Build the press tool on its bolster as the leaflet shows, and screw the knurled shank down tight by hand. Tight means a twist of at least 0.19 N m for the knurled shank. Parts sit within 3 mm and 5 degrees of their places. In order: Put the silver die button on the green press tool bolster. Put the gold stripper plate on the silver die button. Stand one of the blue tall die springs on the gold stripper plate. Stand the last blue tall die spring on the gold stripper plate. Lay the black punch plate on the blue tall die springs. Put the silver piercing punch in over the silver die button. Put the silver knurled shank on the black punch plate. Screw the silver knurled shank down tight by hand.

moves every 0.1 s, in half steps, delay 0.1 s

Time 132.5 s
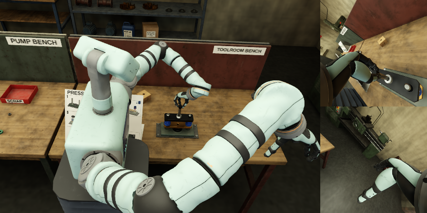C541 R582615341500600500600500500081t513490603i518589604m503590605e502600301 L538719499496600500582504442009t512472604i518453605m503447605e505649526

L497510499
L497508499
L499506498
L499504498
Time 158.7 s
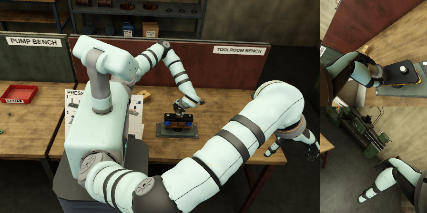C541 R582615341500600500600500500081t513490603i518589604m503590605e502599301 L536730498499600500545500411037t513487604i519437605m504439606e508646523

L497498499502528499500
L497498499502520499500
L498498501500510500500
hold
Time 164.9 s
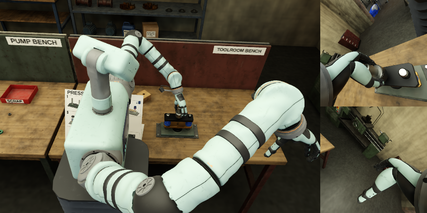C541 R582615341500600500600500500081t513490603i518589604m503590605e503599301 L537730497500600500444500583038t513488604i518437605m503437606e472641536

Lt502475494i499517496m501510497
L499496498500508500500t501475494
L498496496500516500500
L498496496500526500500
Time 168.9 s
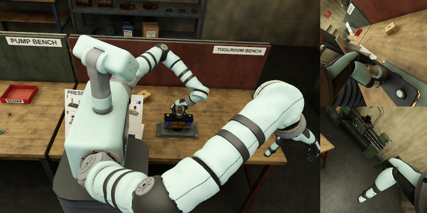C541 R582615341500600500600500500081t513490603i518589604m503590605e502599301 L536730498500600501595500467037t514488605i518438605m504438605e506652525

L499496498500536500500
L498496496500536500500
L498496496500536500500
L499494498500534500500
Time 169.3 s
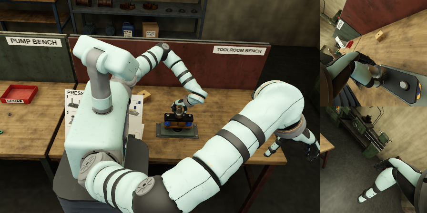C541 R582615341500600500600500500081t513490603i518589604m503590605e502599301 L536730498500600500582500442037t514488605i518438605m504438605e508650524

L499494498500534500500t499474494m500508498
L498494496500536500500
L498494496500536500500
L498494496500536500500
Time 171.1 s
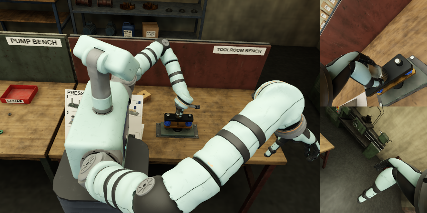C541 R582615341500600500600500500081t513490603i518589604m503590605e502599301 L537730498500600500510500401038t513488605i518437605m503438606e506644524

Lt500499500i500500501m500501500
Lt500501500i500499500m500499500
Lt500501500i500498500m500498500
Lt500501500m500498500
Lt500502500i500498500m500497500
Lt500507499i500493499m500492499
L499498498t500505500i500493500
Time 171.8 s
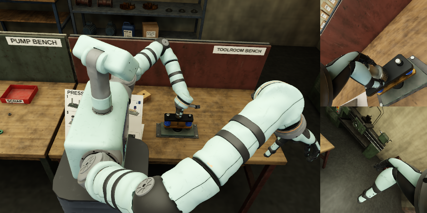C541 R582615341500600500600500500081t513490603i518589604m503590605e502599301 L537730498500600500510500401043t513490605i518435606m503435606e506644524

Lt500503500
hold
L497496499500492500500t500499500
L497496499500478500500
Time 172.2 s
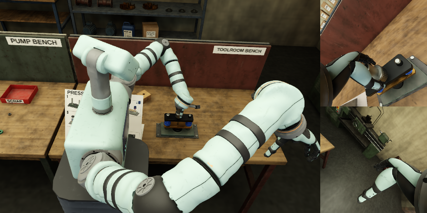C541 R582615341500600500600500500081t513490603i518589604m503590605e502599301 L537730498500600500510500401055t513495605i518428606m503428605e506644524

L497498499500462500500
L496498497500446500500
L496498497500438500500
L497498499500434500500
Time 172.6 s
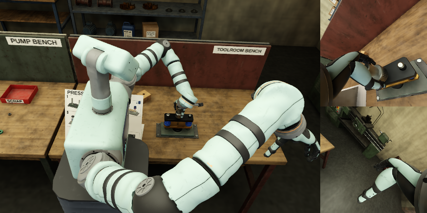C541 R582615341500600500600500500081t513490603i518589604m503590605e502599301 L537730498500600500538500407054t513494605i518428606m503428605e508646523

L496498500500432500500
L496498500500434500500
L497498499500434500500
L497498499499434498500
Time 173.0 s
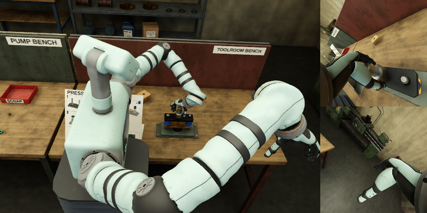C541 R582615341500600500600500500081t513490603i518589604m503590605e502599301 L536730498500600500579501439054t513494605i518428606m503428605e508649524

L497498499499434498500
L497498499500434500500
L497498499500436500500
L496498497500434500500
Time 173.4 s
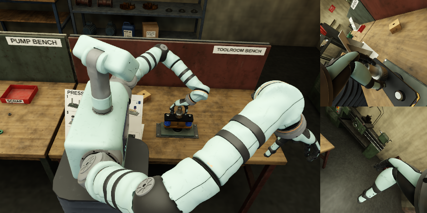C541 R582615341500600500600500500081t513490603i518589604m503590605e502599301 L536730498500600500599500486054t513494605i518428606m503428605e505653526

L496496497500434500500
L499496498499434498500
L499498498499434498500
L497498499500434500500
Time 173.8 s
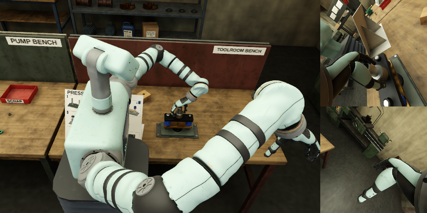C541 R582615341500600500600500500081t513490603i518589604m503590605e502599301 L536730498500600500593500537054t513494605i518428606m503428605e499656529

L497498499500434500500
L499498498499434498500
L499496498499434498500
L497496499499434498500
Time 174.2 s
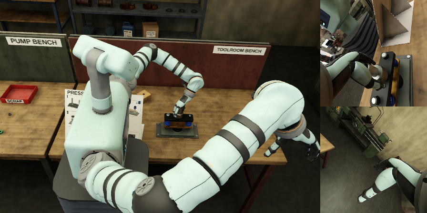C541 R582615341500600500600500500081t513490603i518589604m503590605e502599301 L536730498499600501563500578054t513494605i518428606m503428605e491656533

L497496499499434498500
L499496498499434498500
L499498498499434498500
L499498498499434498500
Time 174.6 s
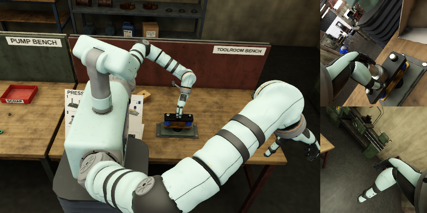C541 R582615341500600500600500500081t513490603i518589604m503590605e502599301 L537730498500600500516500599054t513494605i518428606m503428605e481652535

L498498496501434497500
L498498496502436499500
L498496496499442498500
L496496497499456498500
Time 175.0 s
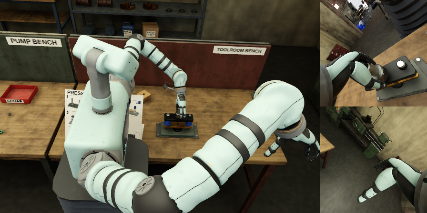C541 R582615341500600500600500500081t513490603i518589604m503590605e503599301 L537730498500600501465499594054t513494605i518428606m503428605e474645536

L497496499499472498500
hold
L499498498500498500500
hold
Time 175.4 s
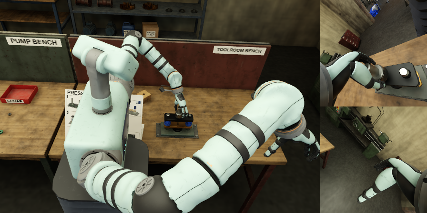C541 R582615341500600500600500500081t513490603i518589604m503590605e503599301 L537730498500600500444500583054t513494605i518428606m503428605e472641536

hold
L496496497t500495500i500503500m501505500
hold
Lt500495500i500504500m500505500
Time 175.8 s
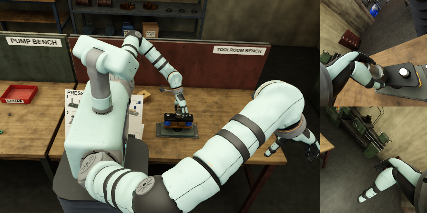C541 R582615341500600500600500500081t513490603i518589604m503590605e503599301 L537730498500600500444500583050t513492605i518429606m503430605e472641536

Lt500496500i500504500m500505500
Lt500501500i500504500m500505500
Lt500501500i500505500m500505500
Li500505500m500505500
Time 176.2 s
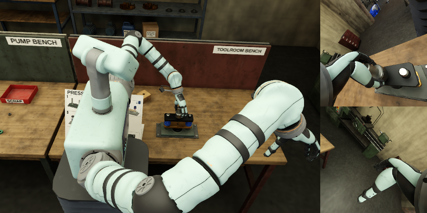C541 R582615341500600500600500500081t513490603i518589604m503590605e503599301 L537730498500600500444500583043t513490605i518434606m504436605e472641536

Li500506500m500502500
Lt500499500i500502500m500501500
Lt500493500i500504499m500501500
Lt501488499i500507498m500503499
Lt501485498i499509498m500505499
hold
Lt501486498i499511498m500506499
L497498499500504500500m500506498
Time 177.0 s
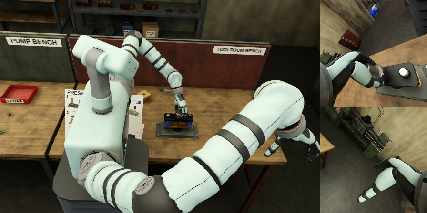C541 R582615341500600500600500500081t513490603i518589604m503590605e502599301 L537730498500600500444500583038t513489605i517437605m503438605e472641536

L497498499500512500500i500511498
L496498497502520499500
L496498497500530500500
L497498499500536500500
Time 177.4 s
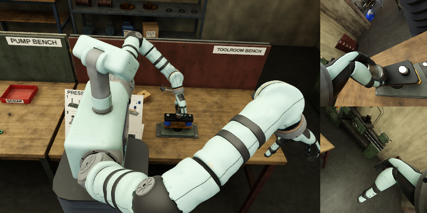C541 R582615341500600500600500500081t513490603i518589604m503590605e503599301 L537730497500600500455500589038t513489605i518438605m503439605e472642536

L496498500500536500500
L496498500500536500500
L496496500500536500500
L496498500500536500500
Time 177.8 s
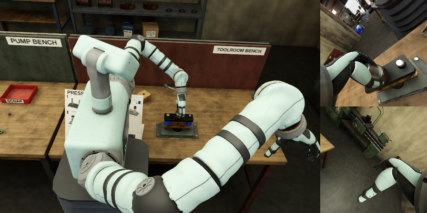C541 R582615341500600500600500500081t513490603i518589604m503590605e502599301 L537730497500600500481500598038t513489604i518438605m503439605e475647536

L496498500502538499500
L496498500502538499500
L497498499501536502500
L497498499501536502500e529512496
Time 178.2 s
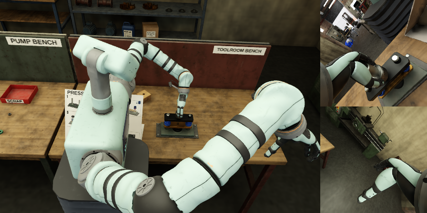C541 R582615341500600500600500500081t513490603i518589604m503590605e502599301 L537730497500600500510500599038t512489604i518438605m503439605e479651536

L496498500500536500500
L496496502500536500500
L497496499500536500500
L497496499502536499500
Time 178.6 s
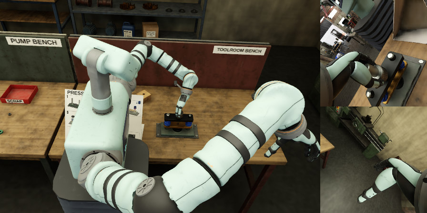C541 R582615341500600500600500500081t513490603i518589604m503590605e502599301 L536730497500600500538500593038t512489604i518438605m503439605e485653535

L496496502502538499500
L498496501500536500500
L498496501500536500500
L498498501500536500500
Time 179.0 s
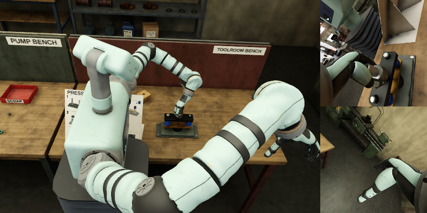C541 R582615341500600500600500500081t513490603i518589604m503590605e502599301 L536730498500600500562500578038t513489604i518438605m503439605e490656533

L498498501502536499500
L498496501502532499500t500486498
L498496501500526500500
L498496501501516502500
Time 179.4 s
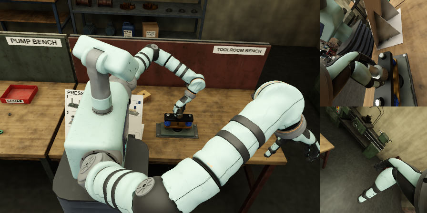C541 R582615341500600500600500500081t513490603i518589604m503590605e502599301 L536730498500600500580500560038t512489604i518438605m503439605e494656531

hold
hold
L497496499499508498500
L497496499499516498500
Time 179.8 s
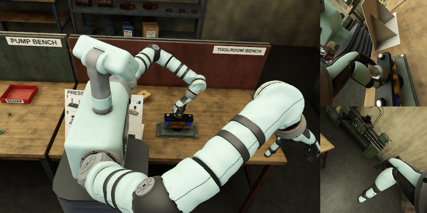C541 R582615341500600500600500500081t513490603i518589604m503590605e502599301 L536730498500600500584500555038t512489604i518438605m503439605e496657531

L498498501500524500500
L500498500502532499500
L500496500502536499500
L500496500500536500500
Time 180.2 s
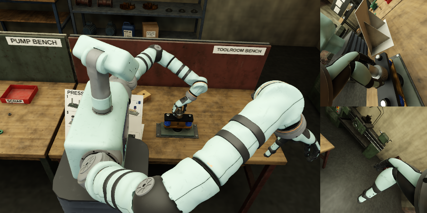C541 R582615341500600500600500500081t513490603i518589604m503590605e502599301 L536730498500600500593500536038t512488604i518438605m503439605e498656529

L500498500500536500500
L500498500500536500500
L500498500500534500500
L502496499502534499500
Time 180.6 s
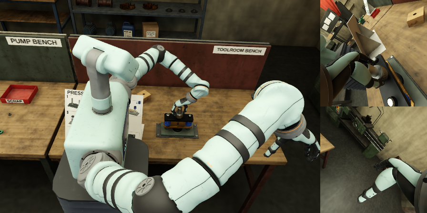C541 R582615341500600500600500500081t513490603i518589604m503590605e502599301 L536730498500600500600500510038t512488604i518438606m503439605e502655527

L502496499502536499500
L500498500500536500500
L500498500500536500500
L499498498500536500500
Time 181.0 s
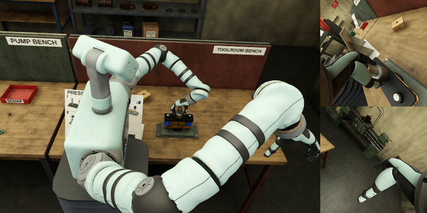C541 R582615341500600500600500500081t513490603i518589604m503590605e502599301 L536730498500600500598500483038t512488604i518438606m503438605e505654526

L499498498500536500500
L500498500500536500500
L500496500500536500500
L500496500499536498500
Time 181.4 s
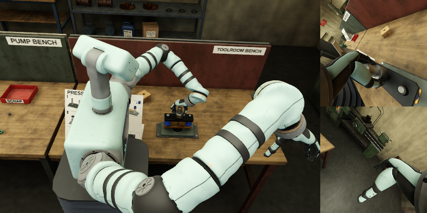C541 R582615341500600500600500500081t513490603i518589604m503590605e502599301 L536730498499600500590501456038t512488604i518438606m503438605e507652524

L499498498499534498500
L499496498502534499500
L501496497500536500500
L502498499500536500500
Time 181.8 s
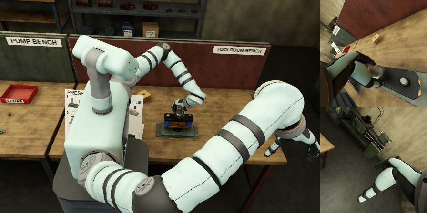C541 R582615341500600500600500500081t513490603i518589604m503590605e502599301 L536730498500600501575500434038t512488604i518438606m503438605e508650524

L499496498500536500500
L501496497500536500500
L501498497500536500500
L499496498499536498500
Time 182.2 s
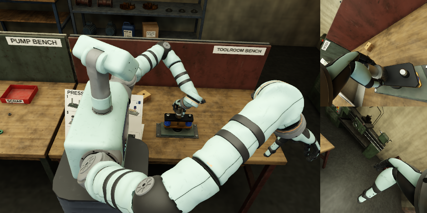C541 R582615341500600500600500500081t513490603i518589604m503590605e502599301 L537730498500600500554501416038t512488604i518437606m503438605e509648523

L499496498499534498500
L499498498500534500500
L499496498500536500500
L499496498500534500500
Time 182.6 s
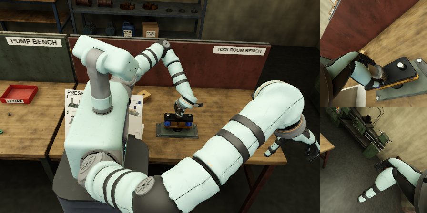C541 R582615341500600500600500500081t513490603i518589604m503590605e502599301 L537730498500600500529500404038t512488604i518438606m503438605e508646524

L499496498500528500500
L499496498500520500500
L498496496500510500500
hold
